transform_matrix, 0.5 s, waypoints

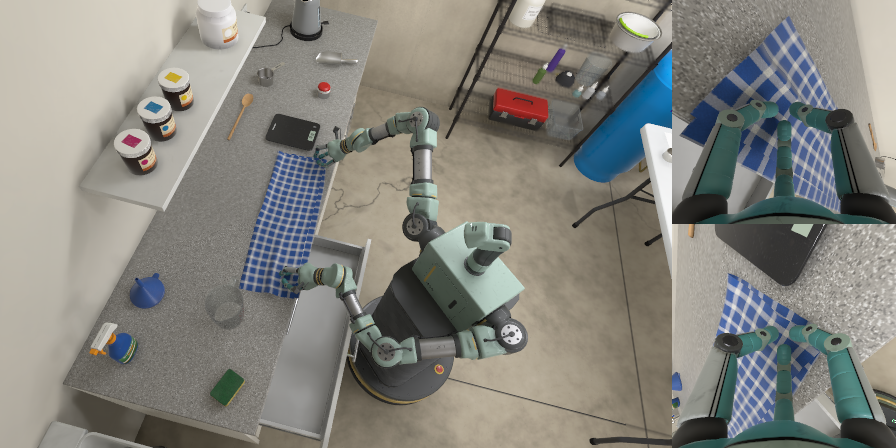R 97 -777 948, 46 -49 -74, -51 54 -67, 16, tips 0 -16 147, 14 8 146, -14 8 146. L 485 -366 946, 53 -60 -60, 39 -45 80, 17, tips 0 16 147, 14 -8 147, -14 -8 147. Camera 765 154 2348, -34 -38 -86, -84 53 10
right matrix: -0.728 -0.512 0.456 0.097 -0.686 0.539 -0.489 -0.777 0.005 -0.669 -0.744 0.948; gripper: 0.016; thumb: 0.000 -0.016 0.147; index: 0.014 0.008 0.146; middle: -0.014 0.008 0.146
left matrix: 0.754 0.393 0.526 0.485 0.657 -0.452 -0.604 -0.366 0.000 0.801 -0.599 0.946; gripper: 0.017; thumb: 0.000 0.016 0.147; index: 0.014 -0.008 0.147; middle: -0.014 -0.008 0.147

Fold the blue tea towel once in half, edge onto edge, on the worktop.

right matrix: -0.728 -0.512 0.455 0.097 -0.685 0.539 -0.489 -0.778 0.005 -0.668 -0.744 0.948; middle: -0.014 0.009 0.146
left matrix: 0.751 0.393 0.530 0.482 0.660 -0.448 -0.603 -0.364 0.000 0.803 -0.596 0.927; gripper: 0.016; thumb: 0.000 0.016 0.146; middle: -0.015 -0.008 0.146
